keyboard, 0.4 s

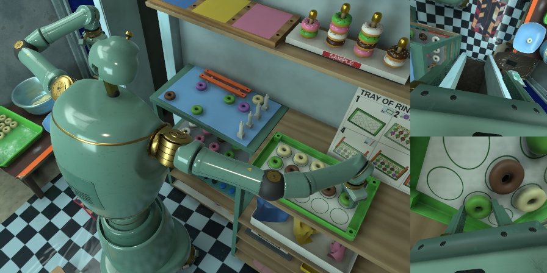R 473 1079 590, 15 99 4, -24 0 97, 53. L -503 936 1258, 0 100 0, -83 0 56, 110. Base. Camera 1105, -3 77 64, 100 3 0

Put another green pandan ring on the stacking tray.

R> f3 z15
